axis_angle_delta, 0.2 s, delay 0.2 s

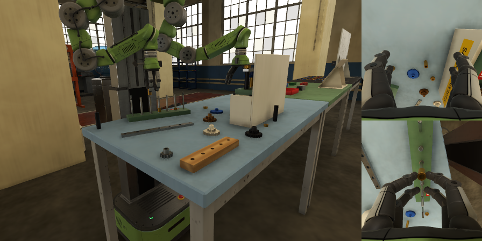R 162 -63 1008, 0 0 -100, -93 37 0, 14, tips 18 -14 147, 18 15 147, -18 12 146, -18 -12 146. L 404 368 1013, 0 0 -100, 100 1 0, 126, tips 18 74 147, 18 -74 147, -18 -74 147, -18 74 147. Base. Camera 965 -683 1118, -68 68 -27, 72 70 -3

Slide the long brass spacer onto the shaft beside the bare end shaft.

right position: 0.0 0.0 -0.3; gripper: 0.0; thumb: 0.0 0.2 -0.1; index: -0.1 -0.4 -0.1; middle: 0.0 0.1 0.0; ring: 0.0 -0.2 0.0
left position: 0.0 0.0 0.0
